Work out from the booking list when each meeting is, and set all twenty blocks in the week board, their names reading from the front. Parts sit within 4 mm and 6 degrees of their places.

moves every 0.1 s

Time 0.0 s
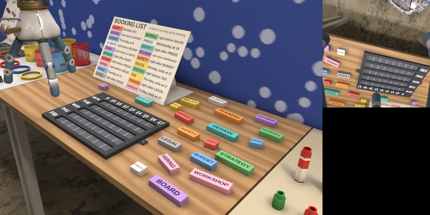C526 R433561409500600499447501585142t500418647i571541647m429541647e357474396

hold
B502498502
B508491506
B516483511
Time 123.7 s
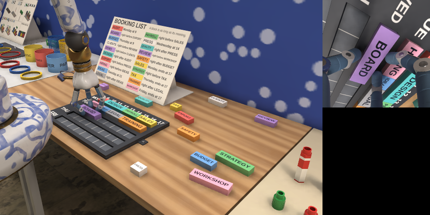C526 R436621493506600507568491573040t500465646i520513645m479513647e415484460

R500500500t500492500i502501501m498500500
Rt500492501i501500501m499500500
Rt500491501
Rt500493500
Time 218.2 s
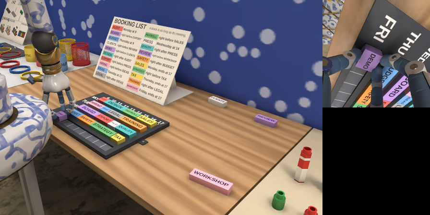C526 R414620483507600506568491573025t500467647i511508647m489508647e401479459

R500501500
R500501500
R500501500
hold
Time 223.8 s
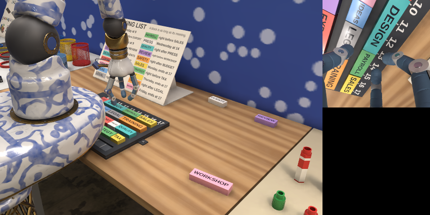C526 R468610495506600506569491572040t500453647i516510646m484509647e446474463

R547499495
R547500495
R547500495500501500500
R547500494
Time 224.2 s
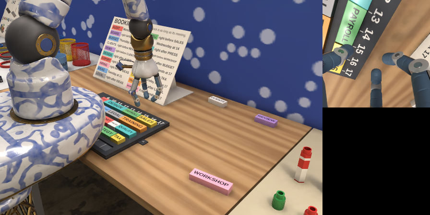C526 R489610493506600506570491571040t500453647i516510646m484509647e459476459

R547500494501501499500
R547499495
R548499496500501499500
R548500499
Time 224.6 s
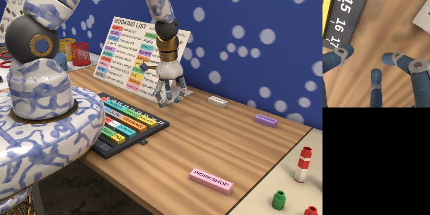C526 R510610491507600507571490570040t500453647i516510646m484509647e470480455

R547500506501501499500
R545499513
R542499520501501499500
R539500526
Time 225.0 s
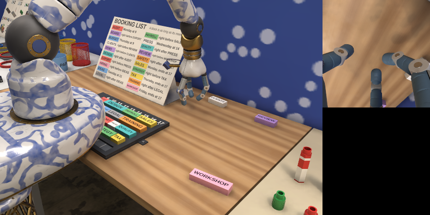C526 R529610498507599508572490569040t500453647i516510646m484509647e480489455

R536500529500501499500
R535500531
R535500532501501499500
R535500532
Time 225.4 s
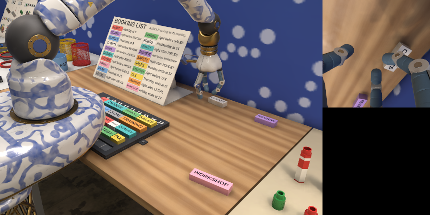C526 R542610510507599507572490568040t500453647i516510646m484509647e487502461

R533501531
R530504529501501499500
R523509522
R516512514
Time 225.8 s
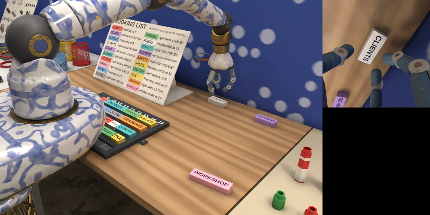C526 R555613522507599507573490568040t500453647i516510646m484509647e492521467

R508512507
R503510503
R501506501
hold
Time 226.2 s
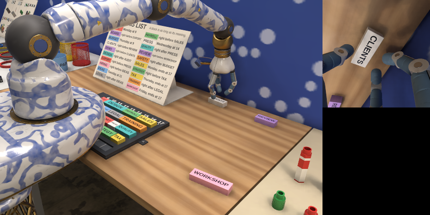C526 R557616523508599508573489568040t500453647i516510646m484509647e493528469

hold
hold
R499501500
R499503500
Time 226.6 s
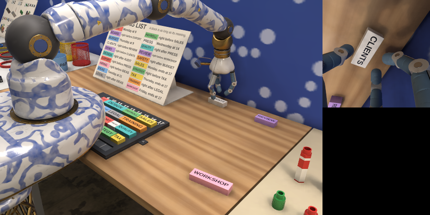C526 R557617523508599508573489567040t500453647i516510646m484509647e492527469

R499507500
R500509499
R500510499
R499510499
